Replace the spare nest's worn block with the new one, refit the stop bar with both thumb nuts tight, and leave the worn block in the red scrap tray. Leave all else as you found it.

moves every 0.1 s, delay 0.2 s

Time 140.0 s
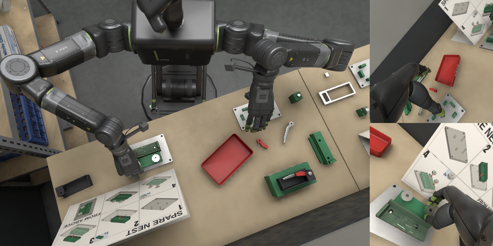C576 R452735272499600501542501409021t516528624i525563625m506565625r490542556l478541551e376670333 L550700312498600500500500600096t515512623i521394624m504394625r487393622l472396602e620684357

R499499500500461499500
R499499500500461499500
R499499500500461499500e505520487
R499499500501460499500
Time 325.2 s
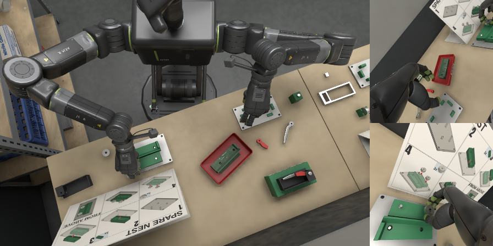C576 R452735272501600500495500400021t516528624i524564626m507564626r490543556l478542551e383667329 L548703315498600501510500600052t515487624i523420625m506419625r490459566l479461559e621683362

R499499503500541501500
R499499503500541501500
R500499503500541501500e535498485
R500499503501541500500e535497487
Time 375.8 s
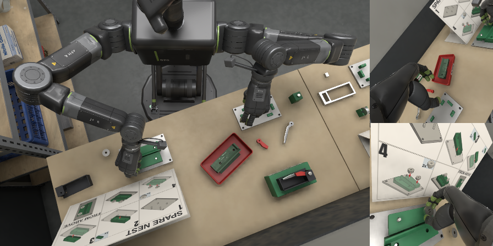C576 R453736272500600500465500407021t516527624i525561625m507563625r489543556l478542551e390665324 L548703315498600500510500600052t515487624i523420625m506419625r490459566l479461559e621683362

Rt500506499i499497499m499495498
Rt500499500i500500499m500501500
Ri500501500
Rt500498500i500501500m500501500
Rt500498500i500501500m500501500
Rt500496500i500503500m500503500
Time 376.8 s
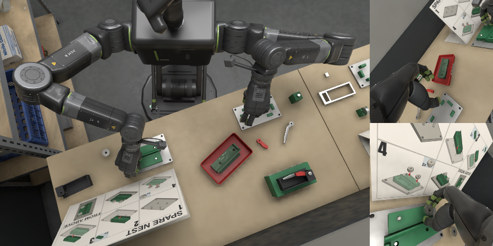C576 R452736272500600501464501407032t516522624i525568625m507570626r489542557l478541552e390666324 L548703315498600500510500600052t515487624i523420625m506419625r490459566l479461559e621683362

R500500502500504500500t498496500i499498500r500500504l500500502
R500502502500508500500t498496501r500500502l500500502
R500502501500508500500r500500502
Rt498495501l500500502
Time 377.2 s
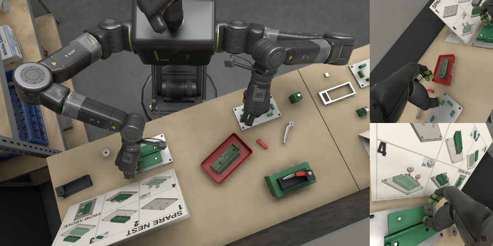C576 R452736272500600501463501407037t516522624i524574625m507574626r490540564l478540557e390665324 L548703315498600500510500600052t515487624i523420625m506419625r490459566l479461559e621683362

hold
Rt498495500l501500501
Rt498494500
Rt499502500i500497500m500495499
Rt499503500i500496500m500494499
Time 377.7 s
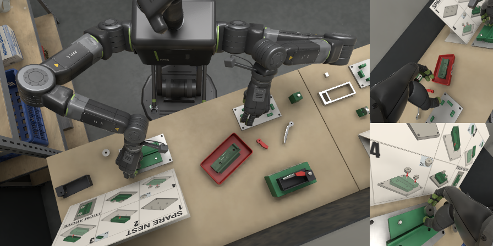C576 R453737272500600501456501410037t516521624i524573625m507574626r490540566l479540559e392665323 L548703315498600500510500600052t515487624i523420625m506419625r490459566l479461559e621683362

Rt499504500m500495500
Rt500504500i500496500m500496500
Rt500503500i500496500m500496500
Rt500503500i500496500m500495500
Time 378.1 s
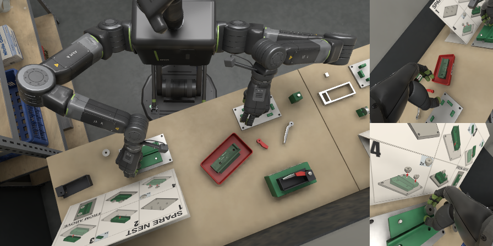C576 R453737272500600501456501410029t515525624i524570625m507568625r490540566l479540559e392665323 L548703315498600500510500600052t515487624i523420625m506419625r490459566l479461559e621683362

R499499501t500504500i500496500m499500500
Rt500502499i499500500m499498499
Rt501518495i499493498m499491496r500500499l500500499
Rt503528490i498487496m500485494r500500497l500500497
Rt503528490i498486496
Rm499485494r500500497l501500498
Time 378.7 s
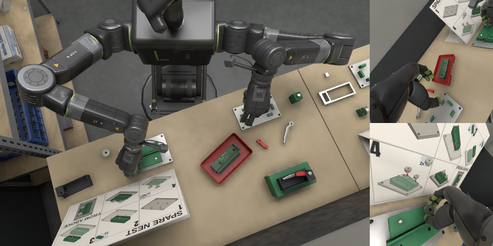C576 R452737272500600501456501410022t515528624i523566625m506565625r490540565l479540559e392666323 L548703315498600500510500600052t515487624i523420625m506419625r490459566l479461559e621683362

Rr500500497l501501498
Rl500501498
Rt502528489r500501497l500500498
Rr500501497l500500498
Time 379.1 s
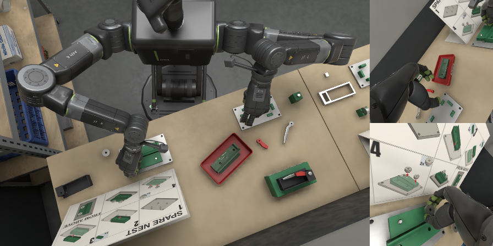C576 R453737272500600501456501410021t516529624i523565625m505564625r490540561l479540555e392666322 L548703315498600500510500600052t515487624i523420625m506419625r490459566l479461559e621683362

R499499501499503500500
R499499501499507500500i499486496r500501497l500501498
R499499501500512500500
R499499501500517500500
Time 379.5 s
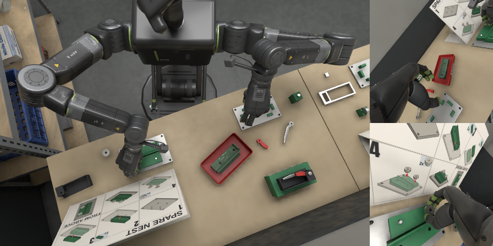C576 R453737272500600500453500412021t515529624i523565625m505564625r490541558l479541552e393665322 L548703315498600500510500600052t515487624i523420625m506419625r490459566l479461559e621683362

R499499501500520500500e518496492
R499499501500520500500t502527490r500502499l500501499
R499499501500520500500
R498499501500520500500t504528489i497487495
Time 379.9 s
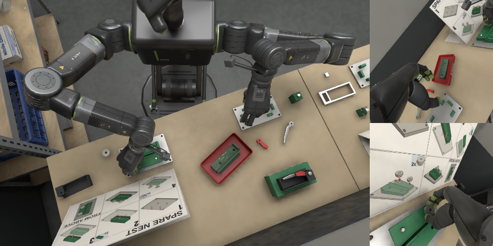C576 R453737272500600500432500427020t514529624i525564625m505564625r490542556l478542551e399664319 L548703315498600500510500600052t515487624i523420625m506419625r490459566l479461559e621683362

R498499501500520500500
R499499501500520500500t505529489i497486495m500485494
R499499501500520500500t505533486i496484494m500484493e516500494
R499499501500520500500t506535484i496483493m500482492
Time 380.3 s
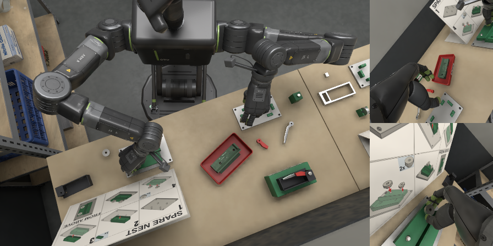C576 R453737272500600500416500446020t513529624i525564625m505564625r490543556l478542551e404665317 L548703315498600501510500600052t515487624i523420625m506419625r490459566l479461559e621683362

R498499501500520500500t506536483i496482493
R498499501500520500500t506538482m501482491
R498499501500520500500t506538482i497481492
R498499501500520500500e514500496
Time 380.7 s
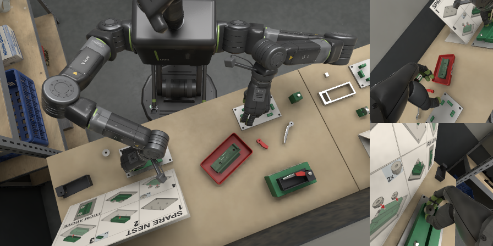C576 R453737271500600500404500471019t514529624i524564625m504563625r490543556l478542551e410666314 L548703315498600500510500600052t515487624i523420625m506419625r490459566l479461559e621683362

R498499500500520500500e517493499
R498499500500520500500
R498499500500517500500
R498499500500513500500
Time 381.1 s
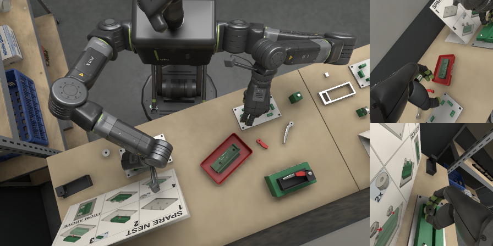C576 R453737271500600500400500499019t513529624i524564624m506563625r490543556l478542551e415665313 L548703315498600500510500600052t515487624i523420625m506419625r490459566l479461559e621683362

R498499501500508500500
hold
Rt508539481i497482493
hold
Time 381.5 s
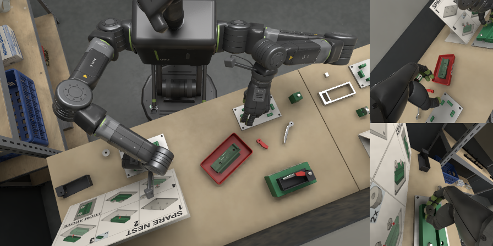C576 R453737271500600500401500516019t513529624i524564624m506563625r490543556l478542551e418666312 L548703315498600500510500600052t515487624i523420625m506419625r490459566l479461559e621683362

hold
Rt505527490i497488496m499488495
Rt501506498i499497499m500497499
Rt500499500i500501500m500501500
Rt500499500i500502500m501501500
Rt500499500i500502500m500502500
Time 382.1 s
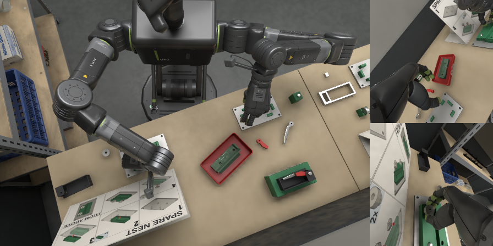C576 R453737271500600500401500516020t513528624i525564625m505563625r490543556l478542551e418667312 L548703315498600500510500600052t515487624i523420625m506419625r490459566l479461559e621683362

Rt500499500i500503500m500503500
Rt501494500i500507501m500507500r500499502l500499501
Rt502494500i499506501r500496504l501497503
Rt502496500m500505500r500499505l500499504
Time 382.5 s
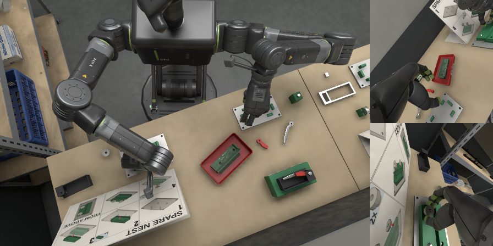C576 R452737271500600500401500516026t513525624i525566625m506566625r490543556l478542551e417666312 L548703315498600500510500600052t515487624i523420625m506419625r490459566l479461559e621683362

Rt501500500i499501500r500499503l500499503
R499499501500498500500m500504501r500501504l501499505
R500498502500491500500
R501497503500481500500r500501503l501500504e495492505
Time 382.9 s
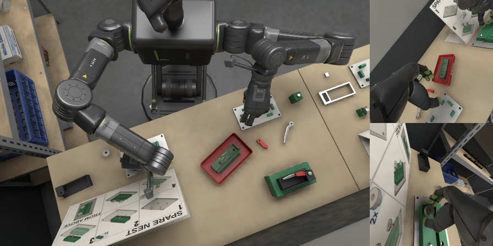C576 R452737271500600500401500515037t515520624i524572626m506571625r490541560l478540554e418666312 L548703315498600500510500600052t515487624i523420625m506419625r490459566l479461559e621683362

R501498503500468499500m500503501r500500502l500500502
R500498502500459499500m500499500
R499499501499454500500r500499501e473490513
R499499501499453500500
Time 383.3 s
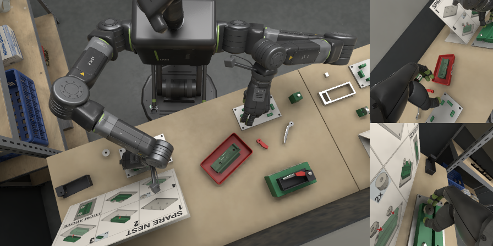C576 R453737272500600501400500490038t515521624i524572625m506574626r490542564l479539559e415664314 L548703315498600500510500600052t515487624i523420625m506419625r490459566l479461559e621683362

R499499501500453500500r500499501
R499499501500456499500e464500517
R499499501500465499500
R499500501500477500500
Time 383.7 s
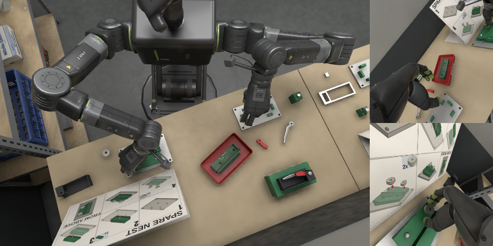C576 R453737272500600501427500432037t515521624i524572625m506573626r490541565l479539560e403662319 L548703315498600500510500600052t515487624i523420625m506419625r490459566l479461559e621683362

R499500501500489500500
hold
hold
Rt498500500i500499500m500498500
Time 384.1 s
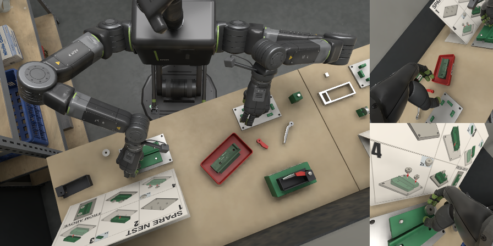C576 R453737272500600501456501410036t516522624i524572625m506573626r490540566l479539560e394662323 L548703315498600500510500600052t515487624i523420625m506419625r490459566l479461559e621683362

Rt499504500i500495500m500494500
hold
R499499501499500500500t499503500i500495500m500494500
Rt499503501i500499500m500499500
Rt500503500
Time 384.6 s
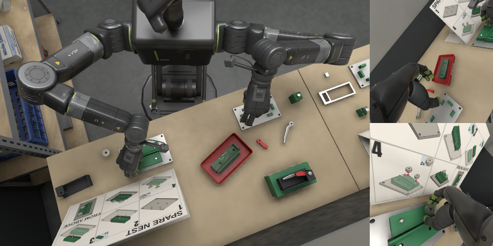C576 R453737272500600501456501410028t516525624i524569626m506568626r490540566l479539560e394663323 L548703315498600500510500600052t515487624i523420625m506419625r490459566l479461559e621683362

Rt500504500
Rt500505500
Rt501512497i499492498m500492497l500500499
Rt503529489i497483495m499484493r500500497l500500498
Rt506542477i496476491m499477489l501500497
Rt507544474i496475490m499477488r500500497
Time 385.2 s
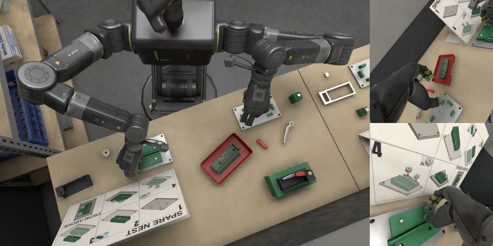C576 R453737272500600500456500410022t515530625i524567625m506567625r490540566l479539559e394663323 L548703315498600500510500600052t515487624i523420625m506419625r490459566l479461559e621683362

R499498501t508545473i497473489m499476488r500500497l501501497
Rt508545473r500500497
Rt508547471i496472488m498475487r500500497l500500498
Rt510548470i492475489m494473486r500500497l500500498
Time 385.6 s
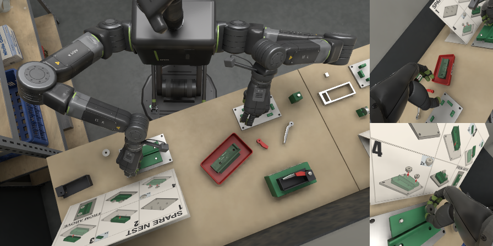C576 R453737273500600500456500410019t515532624i524566625m507565625r490540562l479539556e394663323 L548703315498600500510500600052t515487624i523420625m506419625r490459566l479461559e621683362

R501498501500501500500l500500498
R499498501500505500500t513548470r500501498l500501498
R499498501500509500500t513548470i495473488m501476487
R500497501500514500500
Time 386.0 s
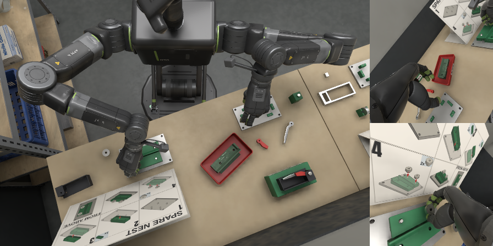C576 R453737272500600500456500410018t511532624i525565625m504564625r490540559l479540553e394663323 L548703315498600501510500600052t515487624i523420625m506419625r490459566l479461559e621683362

R500497500500518500500m501477488r499501499l500501499
R501498500500520500500e518496493
R501498500500519500500
R501497500500515500500t514548469m498475487r500501499
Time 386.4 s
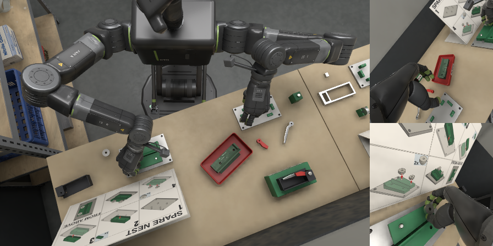C576 R452737272500600500438500422017t512532624i530563625m507564625r490541557l479541551e400662320 L548703315498600500510500600052t515487624i523420625m506419625r490459566l479461559e621683362

R501497500500511499500
hold
Rt516546470i488473487m501481490r500501499
R500497499499500500500t517546470i488472486
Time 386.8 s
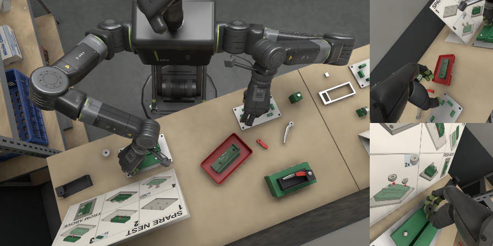C576 R453737273500600501424501435013t510534623i531563625m504560624r490542556l478541551e404662319 L548703315498600500510500600052t515487624i523420625m506419625r490459566l479461559e621683362

hold
hold
Rt514544473i492469486m502484491
Rt505522492i496485496m502494497
